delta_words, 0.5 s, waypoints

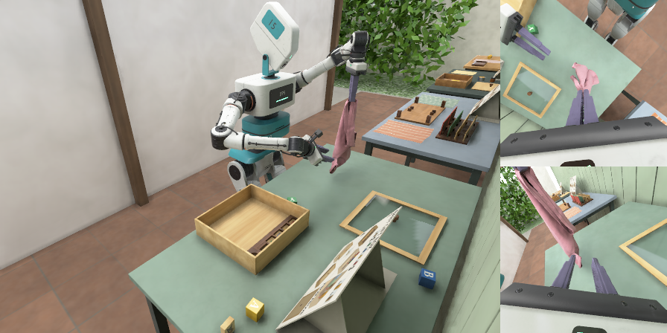R 342 604 1186, 68 47 56, 32 49 -81, 40. L 470 391 1354, 1 100 -2, -4 2 100, 3. Base. Camera 801, -1 48 88, 100 3 0

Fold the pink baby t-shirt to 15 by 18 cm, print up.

R left 6 up 14 away 10 tipnear 6 ccw 6 tipright 7 L left 10 up 12 near 2 tipaway 1 cw 20 close 2 B500500500
